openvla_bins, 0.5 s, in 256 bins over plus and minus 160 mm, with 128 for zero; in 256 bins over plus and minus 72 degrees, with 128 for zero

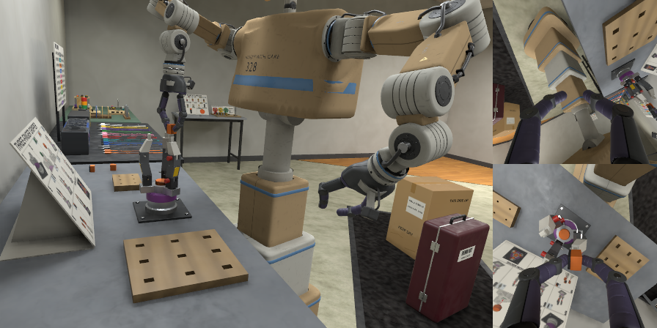R -221 -112 967, -9 97 24, 82 20 -53, 14, tips 0 -16 145, 0 15 146. L 180 89 674, -34 52 79, -91 -39 -13, 25, tips 0 21 146, 0 -20 147. Base. Camera 422, 8 -97 -24

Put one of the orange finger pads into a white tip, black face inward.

127 130 129 129 130 127 0 128 128 128 128 128 128 128 128 128 128 128 128 50 128 128 128 128 128 128 128 128 128
